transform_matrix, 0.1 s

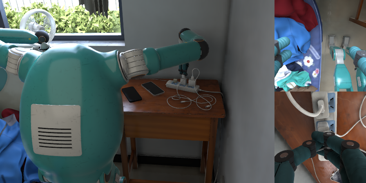R 560 -443 836, 1 0 -100, -93 37 -1, 0, tips 0 -3 143, 12 -5 143, -12 -6 142. L 368 276 892, 0 0 -100, 1 -100 0, 95, tips 0 57 146, 12 -56 146, -12 -56 146. Base. Camera -945 -409 1585, 86 14 -50, 13 -99 -5
right matrix: -0.375 -0.927 0.008 0.560 -0.927 0.375 0.002 -0.443 -0.005 -0.007 -1.000 0.836; gripper: 0.000; thumb: 0.000 -0.003 0.143; index: 0.012 -0.005 0.143; middle: -0.012 -0.006 0.142
left matrix: 1.000 0.008 0.001 0.368 0.008 -1.000 -0.001 0.276 0.001 0.001 -1.000 0.892; gripper: 0.095; thumb: 0.000 0.057 0.146; index: 0.012 -0.056 0.146; middle: -0.012 -0.056 0.146
base: 0.000 0.000 0.000

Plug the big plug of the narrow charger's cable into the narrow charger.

right matrix: -0.374 -0.927 0.000 0.558 -0.927 0.374 0.002 -0.443 -0.002 0.001 -1.000 0.828; thumb: 0.000 0.017 0.131; index: 0.012 -0.017 0.136; middle: -0.012 -0.017 0.136
left matrix: 1.000 0.008 0.001 0.369 0.008 -1.000 -0.001 0.276 0.001 0.001 -1.000 0.892; gripper: 0.096; thumb: 0.000 0.056 0.146
